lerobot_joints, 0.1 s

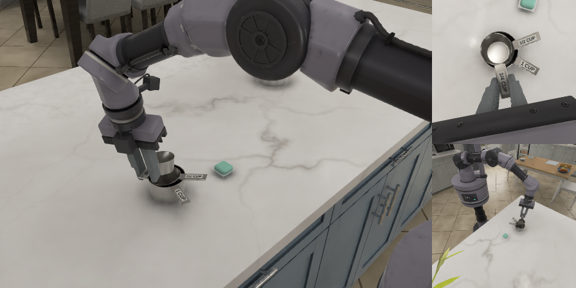R joints -57 73 47 -34 75 59, 415 493 102, 15 -14 -98, -30 -95 9, 19. Torso joints 331. Camera -240 351 642, 82 1 -58, 2 -100 1
{"j1.pos": -56.8, "j2.pos": 72.5, "j3.pos": 46.8, "j4.pos": -33.8, "j5.pos": 74.7, "j6.pos": 59.1, "grip.pos": 17, "t1.pos": 330.8}

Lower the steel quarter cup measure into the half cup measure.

{"j1.pos": -56.8, "j2.pos": 72.8, "j3.pos": 46.8, "j4.pos": -33.7, "j5.pos": 74.0, "j6.pos": 59.4, "grip.pos": 0, "t1.pos": 330.9}
